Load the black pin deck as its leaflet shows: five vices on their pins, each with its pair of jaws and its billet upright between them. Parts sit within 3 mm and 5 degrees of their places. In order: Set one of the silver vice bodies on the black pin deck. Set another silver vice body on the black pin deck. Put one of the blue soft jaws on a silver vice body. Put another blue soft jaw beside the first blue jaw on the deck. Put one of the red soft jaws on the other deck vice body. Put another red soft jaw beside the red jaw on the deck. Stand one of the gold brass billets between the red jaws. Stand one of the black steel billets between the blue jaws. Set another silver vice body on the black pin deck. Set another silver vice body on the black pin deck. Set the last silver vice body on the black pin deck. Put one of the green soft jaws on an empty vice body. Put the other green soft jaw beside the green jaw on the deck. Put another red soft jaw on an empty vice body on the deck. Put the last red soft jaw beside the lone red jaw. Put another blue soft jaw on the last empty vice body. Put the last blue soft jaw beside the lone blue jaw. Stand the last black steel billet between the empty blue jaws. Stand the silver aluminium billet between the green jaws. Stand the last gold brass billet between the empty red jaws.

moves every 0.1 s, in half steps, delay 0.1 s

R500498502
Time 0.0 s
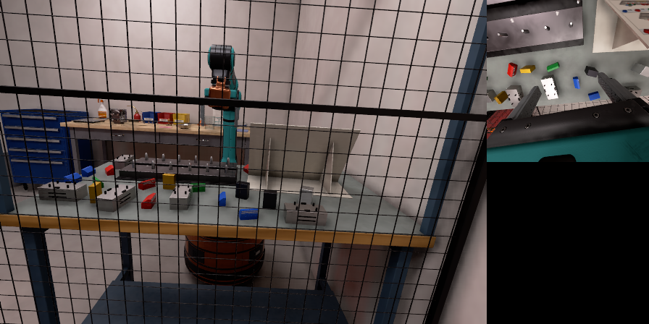C515 R479526468500600500599500510110

B500495504
B501482515
B502468526
B502462530
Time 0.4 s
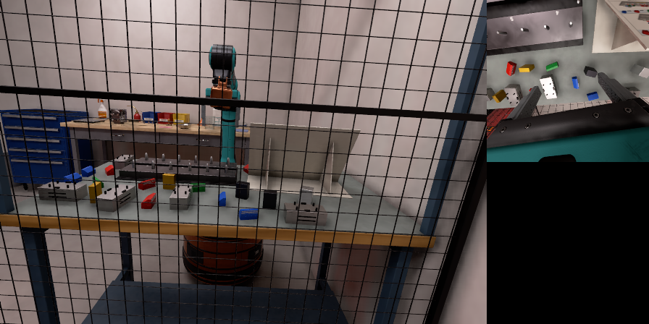C515 R480526468500600500599500513110

B501468525
B501483514
hold
hold
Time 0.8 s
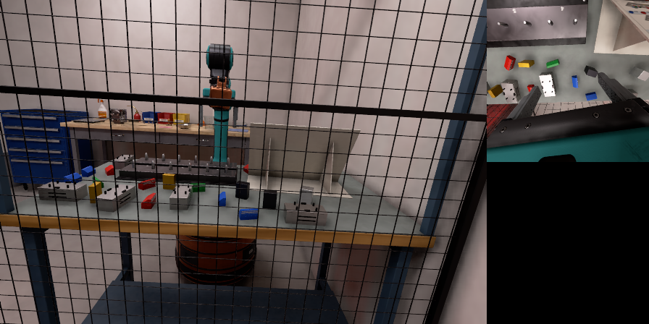C515 R478526466500600500598500519110

hold
hold
hold
hold
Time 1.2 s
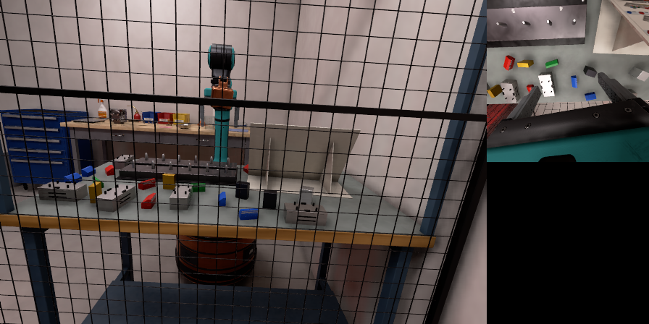C515 R479526466500600500598500519110

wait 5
R501496504
hold
hold
hold
R504486503498496498500
R512472502495492493460
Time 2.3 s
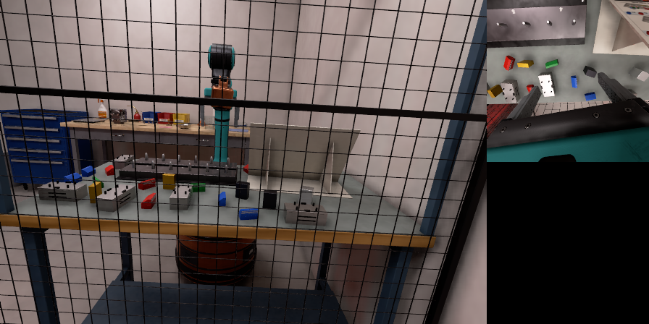C515 R479526466500600500598500519110

R538456504491484484460
R567448504489474477460
R598450505489462470464
R619458508489452466500
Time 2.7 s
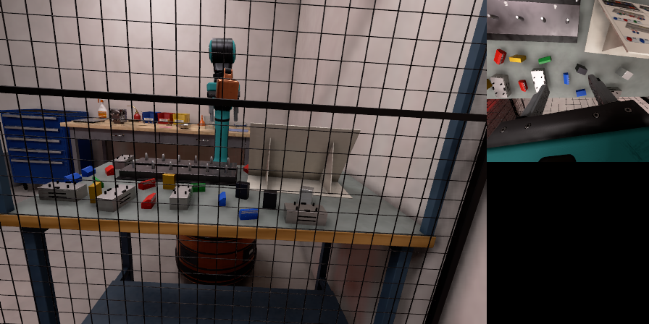C515 R485520466508600496596493528068

R631466510490446462500
R635474512494442460500
R634480513498440460500
R633484515501440458500
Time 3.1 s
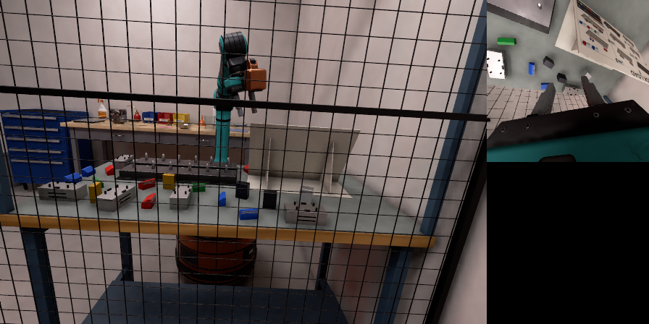C515 R508513468531595497578476558051

R633486517505440459500
R632486518509442459500
R629490518513444463500
R623498518514448469500
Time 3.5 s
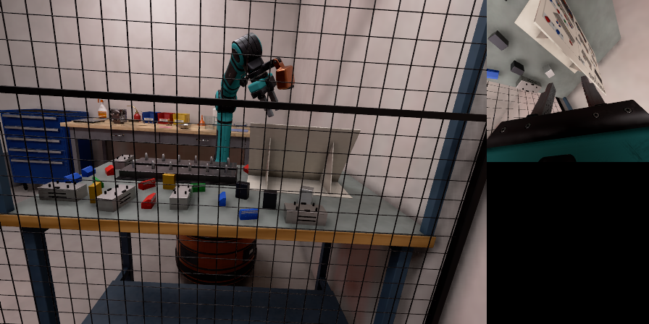C515 R532511470551585515543460581051

R603508516511458480500
R582518511505468490500
R551522508503480495500
R525520505502488498500
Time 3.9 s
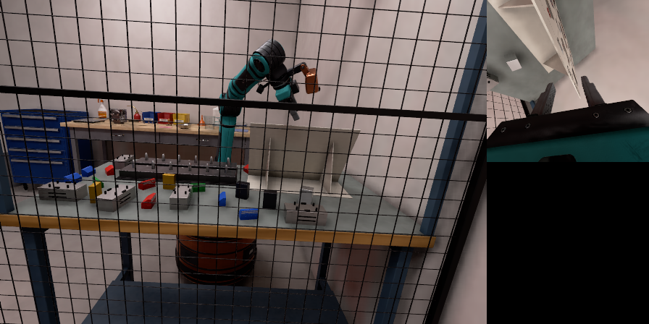C515 R552512473555576535513451586051

R507512503
R500504502
hold
hold
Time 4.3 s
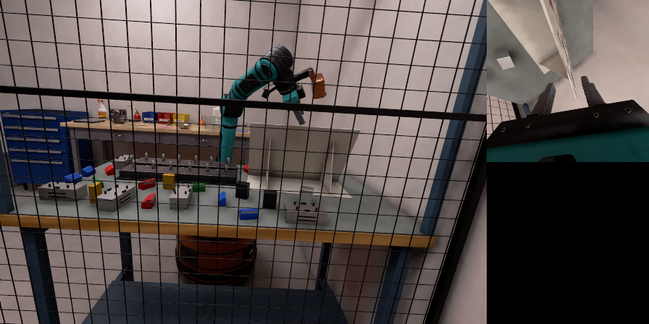C515 R556515473554575539508450586051

hold
hold
hold
R496498501
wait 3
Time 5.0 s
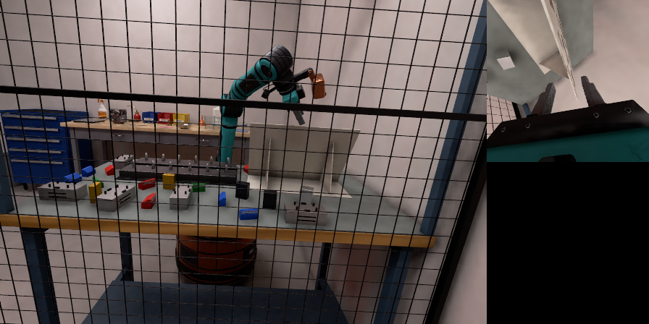C515 R555515473554575539508450586051

R503506508
R510516515
R521532523500498500500
R530544528
R534550530
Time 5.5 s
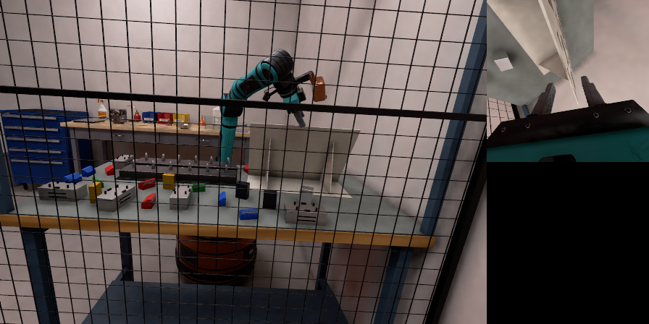C515 R557518475554575539508450586051

R534548530
R527536523
R518526516
R507512509
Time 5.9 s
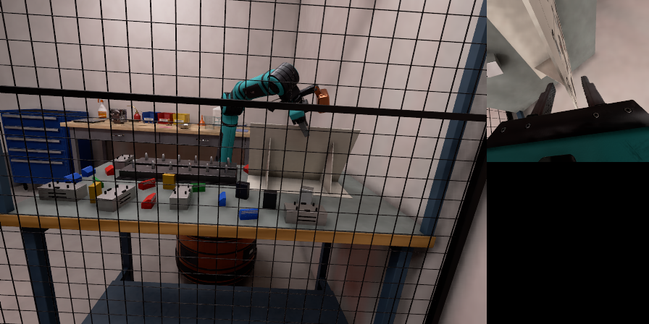C515 R564528480553575539507450586051

hold
hold
R498496502498500500460
R498496502498500500460
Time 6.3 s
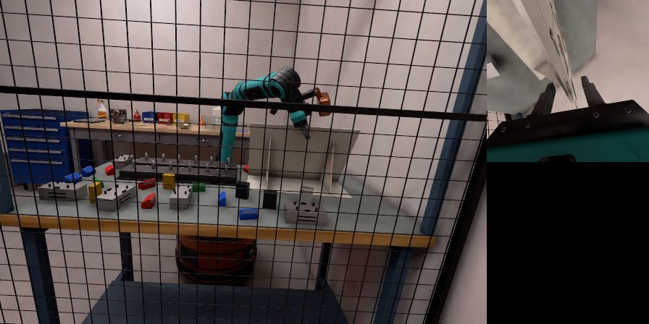C515 R565529481553575539507450586051

R498496502500500500462
hold
hold
hold
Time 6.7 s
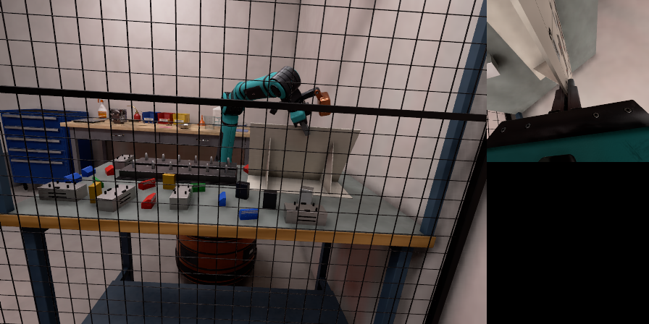C515 R565529481553575539507450586003

R498492502
R498486502
R502480504500508500500
R507480505500514500500
R511486507500524500500
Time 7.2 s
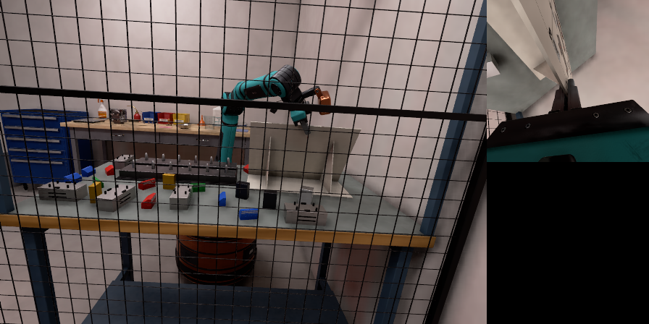C515 R565528481554575538509450586003

R514490508500528500500
R516494509500532500500
R518494512502534499500
R519496513502534499500
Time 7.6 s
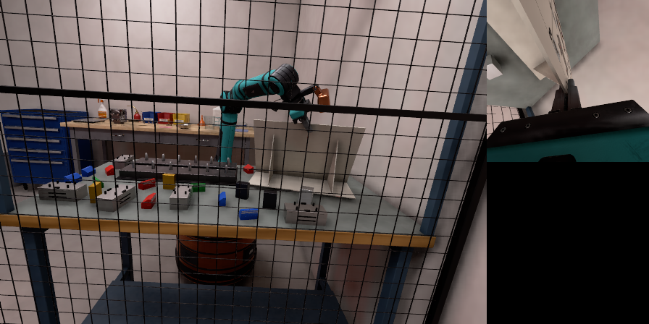C515 R568526481560575528523451584003

R518496512502534499500
R517496512500532500500
R516494514500532500500
R515496514501530502500
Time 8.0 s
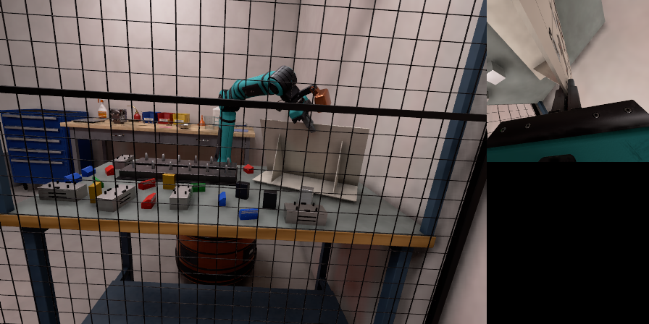C515 R572526483565575514541450577003

R513498513501528502500
R510504510502522499500
R506510508502514499500
R502510506
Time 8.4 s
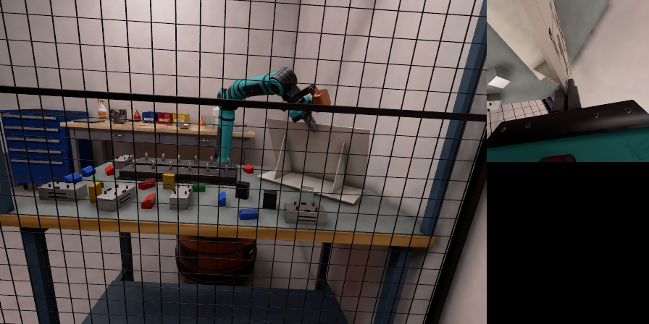C515 R575527485566575502554451568003

R500508503
hold
hold
hold
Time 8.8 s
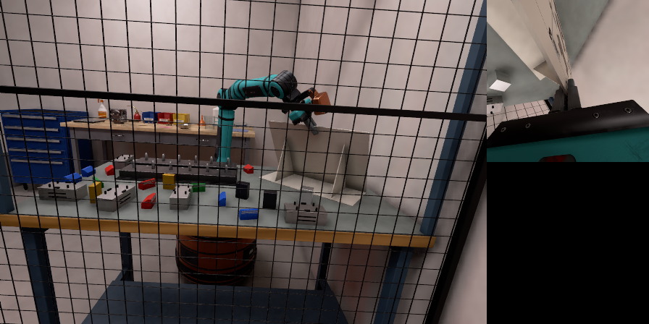C515 R576529486566575501556450566003

R497498503500500500540
R497498503500500500540
R497498503500500500540
R499498501500500500522
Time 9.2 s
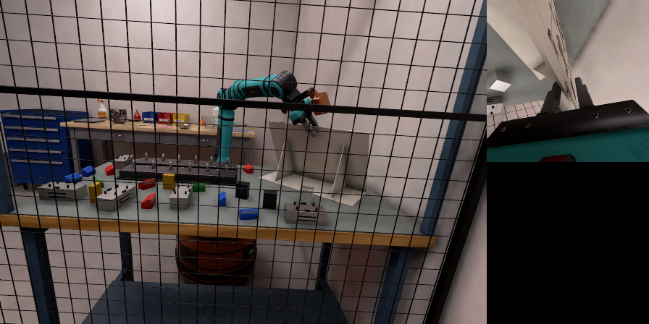C515 R575529486566575501556450566039

hold
hold
R497496503
R491490502
R483480502
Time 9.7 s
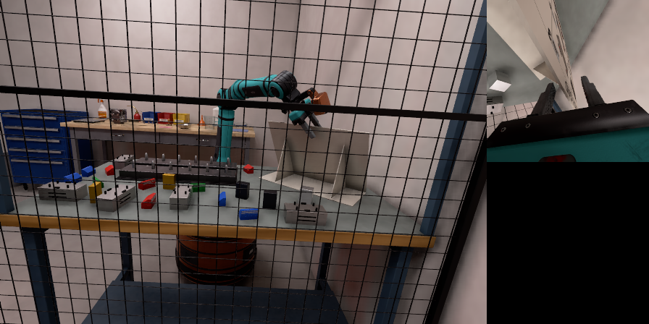C515 R575529486566575501556450566050

R472466502
R460456501
R456448500
R457448501
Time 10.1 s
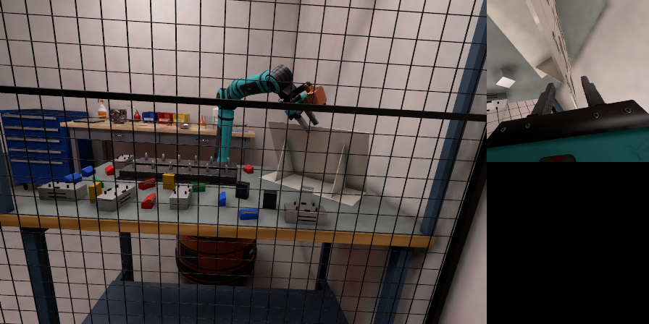C515 R570523486566575501556450566050

R466458501
R474470502
R484484501
hold
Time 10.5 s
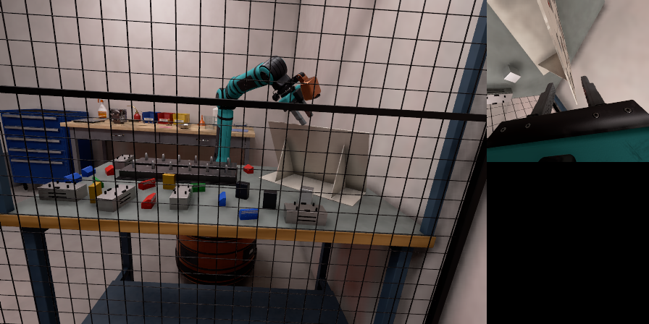C515 R564516485566575501556450566050

hold
hold
R487500498500502503523
R473504492500504506500
R447512478500506508500
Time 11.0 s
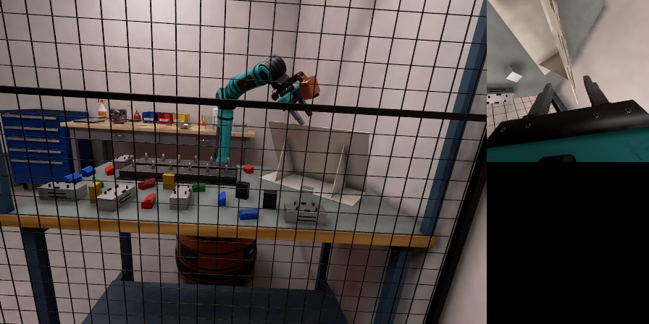C515 R563516485565576500557451566070

R423520468500508514500
R401528456501512518500
R391530452502514521500
R386532449501516523500
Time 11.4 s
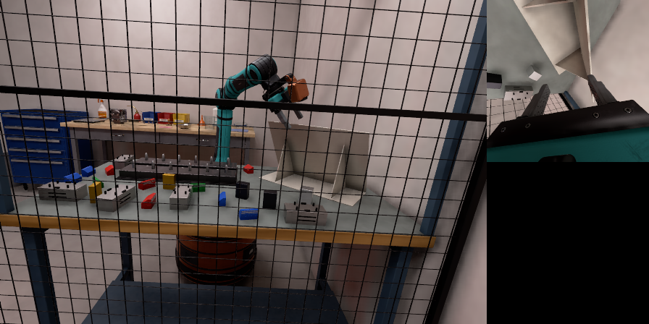C515 R549521478558581497565456562073

R384534450502516525500
R384532450503518525500
R383532450504520525500
R383530448503520524500
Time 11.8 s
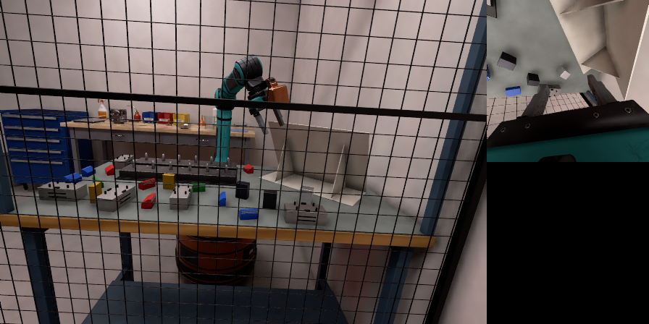C515 R528527469545589493577465554073

R384532448504520524500
R385532447505520524500
R387532448506522523500
R386530451506522523500
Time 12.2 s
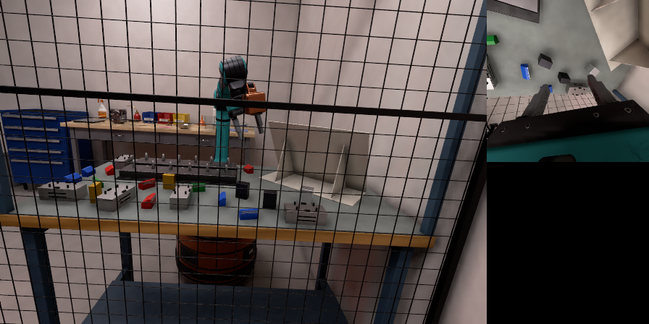C515 R507533459531595491587475542073

R386532452507522523500
R384532450508520523500
R384532450509520522500
R385536451510520522500
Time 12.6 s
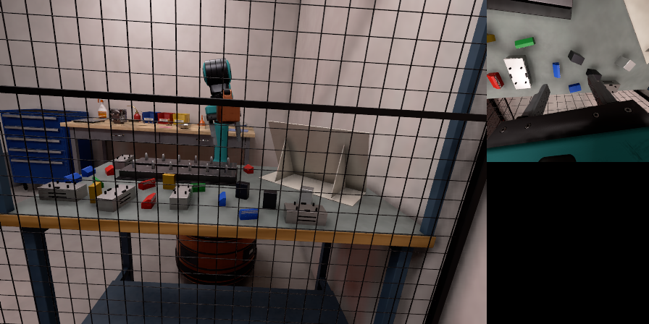C515 R486539449517598493595486529073

R389542452511520522500
R394550455509518521500
R400560459510516519500
R411574464506516513500
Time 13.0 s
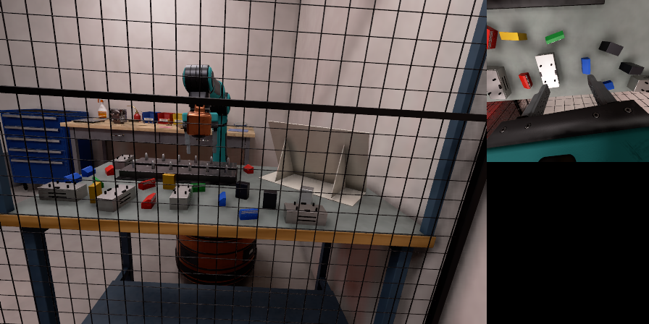C515 R465548440504600498599496516073

R428586469503514507500
R450586479500512502500
R473578489500508502500
R488556499
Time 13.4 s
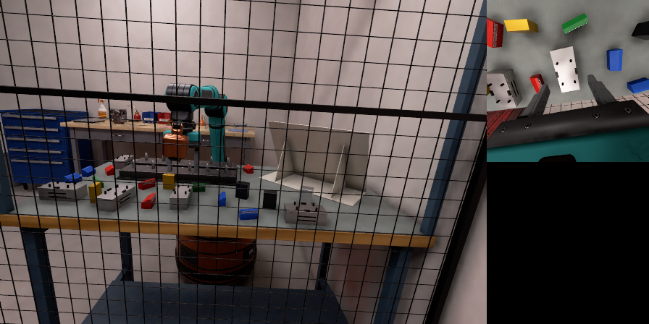C515 R452565435501600500600499507073

R498536502500502502500
R502516502
hold
hold
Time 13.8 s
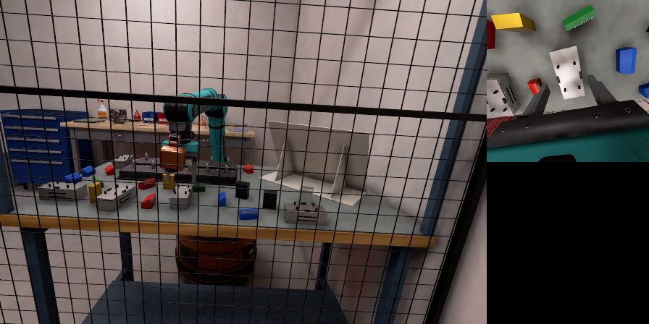C515 R452570435500600500600500506073

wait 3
R504496504
hold
R504496502
hold
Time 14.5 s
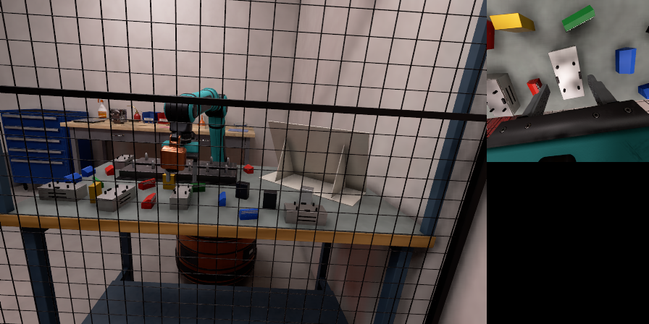C515 R452570435500600500600500506073

hold
hold
R502508502
R504522502
R506544500
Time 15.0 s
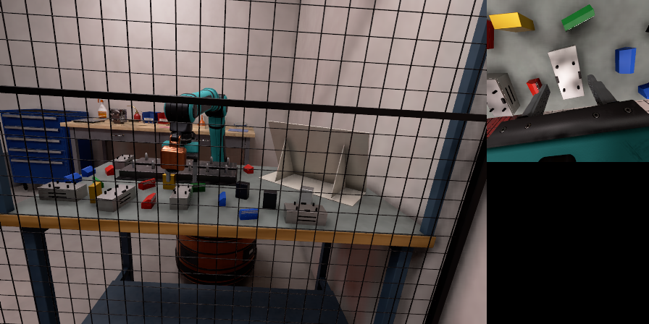C515 R452570435500600500600500506073

R506558500
R504560502
R502552504
R502536504
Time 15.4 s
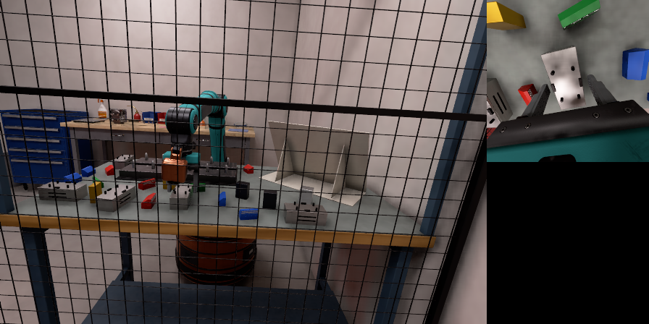C515 R453581434500600500600500506073

R500524502
hold
R500502502
R502498502
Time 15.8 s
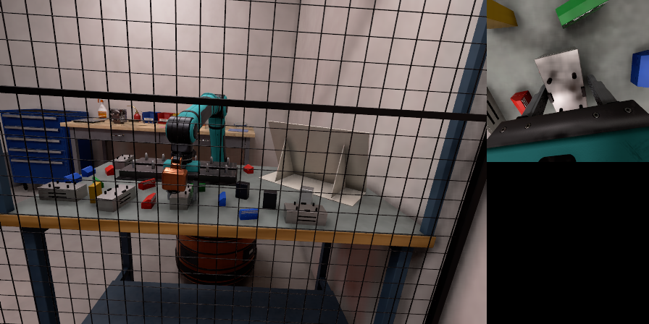C515 R453586434500600500600500506073

R502498502500500500460
R502498502500500500460
R502496502500500500460
R502496502500500500490
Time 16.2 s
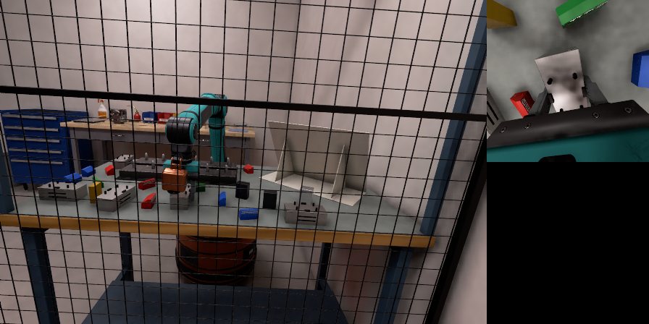C515 R453586434500600500600500506056

R502496502500500500490
R502496502500500500490
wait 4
R500486502
R502472504500504500500
R505444514500516500500
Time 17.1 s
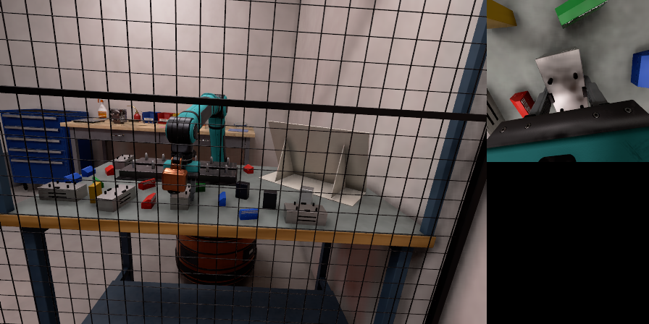C515 R453586434500600500600500506056

R510422529498532500500
R518408553498548500500
R526412573500560500500
R532428591500568500500
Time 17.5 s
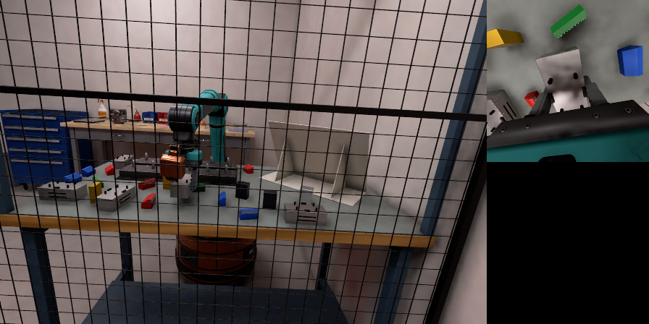C515 R455573440500600500599500483056

R534444601500574500500
R537456603500576500500
R539464603501576502500
R539470604501578502500
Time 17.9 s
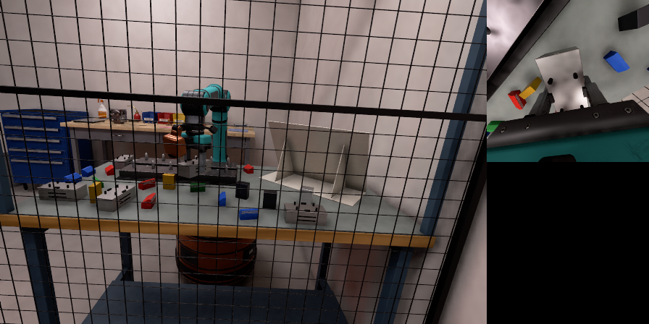C515 R461564458500600499580499440056

R538474607500578500500
R538476610500576500500
R538478612501574498500
R539484609503570499500
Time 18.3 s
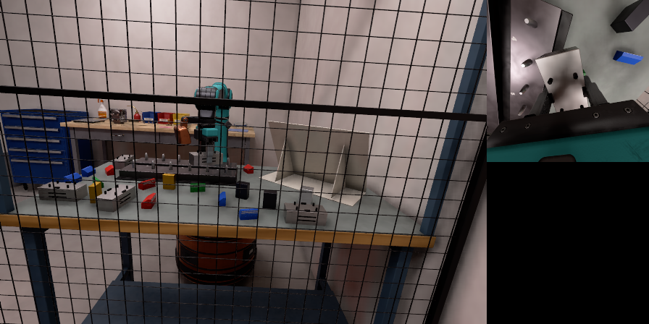C515 R467561475500600499547500412056

R537492604502562501500
R528508584500548500500
R519524560500534500500
R512530531
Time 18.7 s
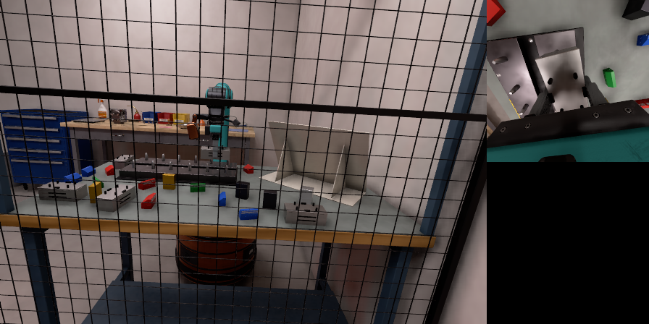C515 R474561495500600499505499400056

R506524512502508500500
R502510504
hold
hold
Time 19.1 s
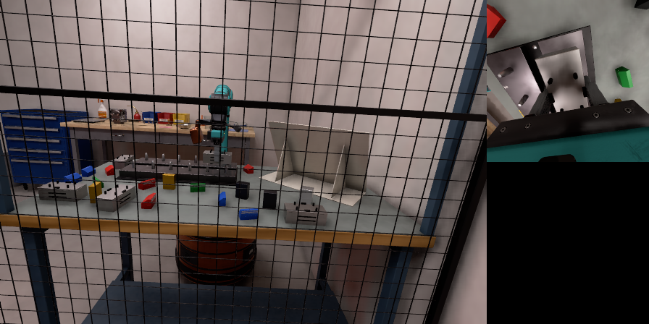C515 R475566498500600501499501400056

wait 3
R498494502
hold
R498496502
hold
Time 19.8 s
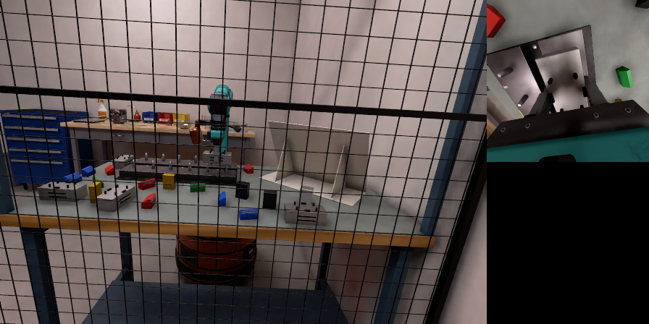C515 R475566498500600501499501400056

hold
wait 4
R502496500498498500500
R502500498
R502510498
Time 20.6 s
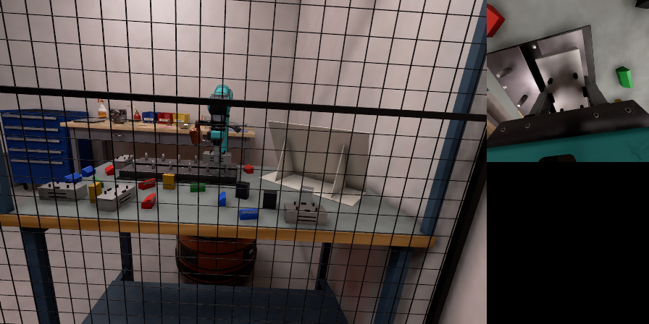C515 R475566498500600500500500400056

R502520500
R502526502
R502528502
R500528502
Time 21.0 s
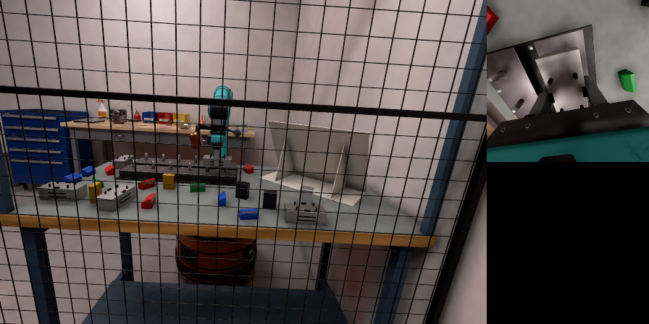C515 R475572497499600500500500400056

R502528502500498500500
R502522502
R504514500
hold
